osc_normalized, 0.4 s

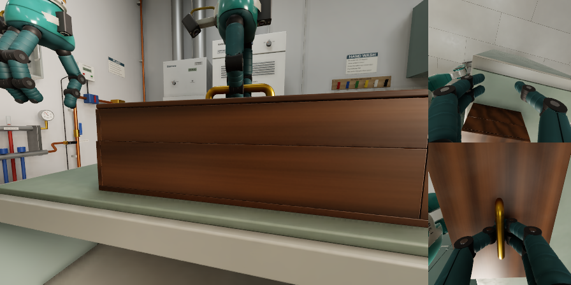R 421 -82 984, 0 -2 -100, 93 -37 1, 0, tips 0 -2 142, 12 0 143, -12 0 144. L 508 226 996, 0 0 -100, 98 -19 0, 51, tips 0 35 146, 12 -33 147, -12 -33 147. Base. Camera 182 -13 941, 99 -14 -9, -14 -99 0

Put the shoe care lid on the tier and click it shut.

[-0.002, 0.012, 0.025, 0.000, 0.000, 0.000, 0.50, 0.000, -0.273, 0.100, 0.000, 0.219, 0.068, 0.000, 0.259, 0.074, 0.000, 0.000, 0.000, 0.000, 0.000, 0.000, 0.18, 0.000, 0.000, 0.000, 0.000, 0.000, 0.000, 0.000, 0.000, 0.000, 0.000, 0.000, 0.000]
